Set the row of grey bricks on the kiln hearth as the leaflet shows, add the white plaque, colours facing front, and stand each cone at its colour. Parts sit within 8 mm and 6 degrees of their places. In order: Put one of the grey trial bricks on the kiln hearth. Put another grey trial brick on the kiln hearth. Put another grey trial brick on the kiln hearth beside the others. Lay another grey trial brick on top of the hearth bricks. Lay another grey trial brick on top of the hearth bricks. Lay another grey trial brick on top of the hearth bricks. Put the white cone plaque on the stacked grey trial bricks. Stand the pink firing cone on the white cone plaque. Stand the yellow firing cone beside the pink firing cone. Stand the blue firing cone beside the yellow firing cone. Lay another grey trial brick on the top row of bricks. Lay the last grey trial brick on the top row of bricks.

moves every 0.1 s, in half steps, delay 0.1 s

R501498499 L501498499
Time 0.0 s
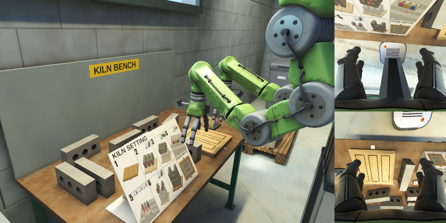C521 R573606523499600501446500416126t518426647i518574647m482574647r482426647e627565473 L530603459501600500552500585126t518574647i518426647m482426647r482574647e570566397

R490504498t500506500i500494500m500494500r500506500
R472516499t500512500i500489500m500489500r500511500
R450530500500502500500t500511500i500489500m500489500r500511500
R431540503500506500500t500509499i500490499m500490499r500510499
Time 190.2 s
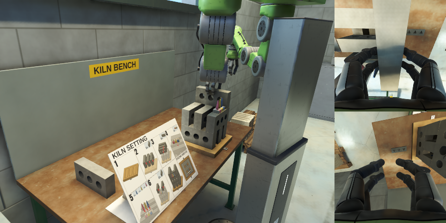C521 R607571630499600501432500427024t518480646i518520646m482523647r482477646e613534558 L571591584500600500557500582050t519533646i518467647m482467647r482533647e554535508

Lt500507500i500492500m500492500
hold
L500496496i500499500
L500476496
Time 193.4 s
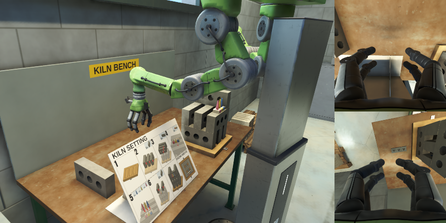C521 R607571630499600501432500427024t518480646i518520646m482523647r482477646e613534558 L463619503501600501557499582066t519541646i518459646m482459646r482541647e526554458

L424530421
L425532419
L430530419
L431526418
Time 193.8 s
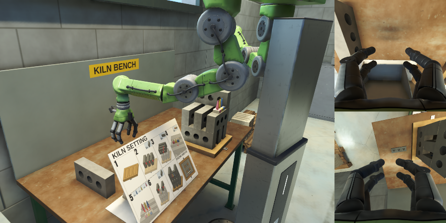C521 R607571630499600501432500427024t518480646i518520646m482523647r482477646e613534558 L449625488501600501556499583066t519541646i518459646m482459646r482541647e520555458

L429522417
L429520417
L431518418
L439514424
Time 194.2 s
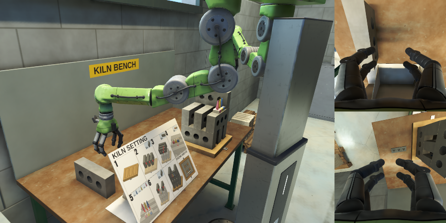C521 R607571630499600501432500427024t518480646i518520646m482523647r482477646e613534558 L432631469501600501556499583066t519541646i518459646m482459646r482541647e505555454

L450510437
L466504457
L480500474
L492500485
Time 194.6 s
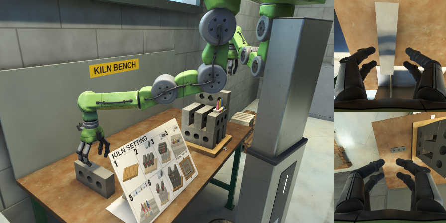C521 R607570629500600501432501427024t518480646i518520646m482523647r482477646e613534558 L422633457501600501556499583066t519541646i518459646m482459646r482541647e497554451

L497500494
hold
hold
L503498499
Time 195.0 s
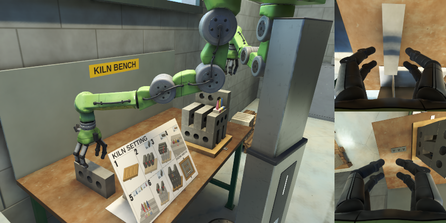C521 R607571630500600501432500427024t518480646i518520646m482523647r482477646e613534558 L421634456501600500556499583066t519541646i518459646m482459646r482541647e497554451

hold
L503502499
L504522502
L504544505
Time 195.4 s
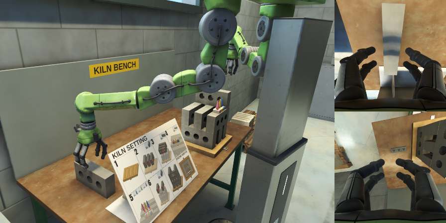C521 R607571630500600501432501427024t518480646i518520646m482523647r482477646e613534558 L422635456501600500556500583066t519541646i518459646m482459646r482541647e497555451

L504554505
L502552501
L501542498
L502526496
